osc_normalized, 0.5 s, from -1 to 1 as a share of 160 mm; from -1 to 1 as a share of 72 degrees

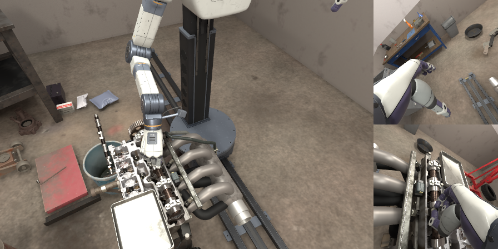R 433 -444 738, 0 1 -100, 89 -46 0, 0, tips 19 35 106, 19 56 107, 6 44 67, -10 40 59, -21 40 55. L 625 -13 1259, 0 0 -100, -100 0 0, 96, tips 15 12 123, 21 -106 124, 4 -106 125, -13 -107 122, -28 -104 102. Base. Camera 920 -563 1474, -61 29 -74, 44 90 -1

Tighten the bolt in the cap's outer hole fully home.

[-0.006, 0.004, 0.003, -0.002, -0.005, -0.207, 1.00, 0.008, 0.008, -0.004, -0.003, -0.001, 0.006, 0.000, 0.007, -0.020, -0.006, 0.010, -0.015, -0.004, 0.011, -0.022, 0.000, 0.000, 0.000, 0.000, 0.000, 0.000, -1.00, 0.000, 0.000, 0.000, 0.000, 0.000, 0.000, 0.000, 0.000, 0.000, 0.000, 0.000, 0.000, 0.000, 0.000, 0.000, 0.000, 0.000, 0.000]
